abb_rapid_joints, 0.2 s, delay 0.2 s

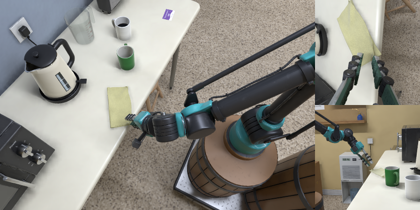R joints -40 1 126 -34 67 150, 697 191 956, 63 -15 -76, -74 17 -65, 22. Camera 464 468 1766, 19 -43 -89, -90 -44 2
MoveAbsJ [-39.6,0.6,126.2,-34.1,67.3,149.9], vmax, fine, tool0;
g_MoveTo 22.0;

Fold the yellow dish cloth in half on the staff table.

MoveAbsJ [-43.1,-9.3,116.5,-35.3,69.1,152.9], vmax, fine, tool0;
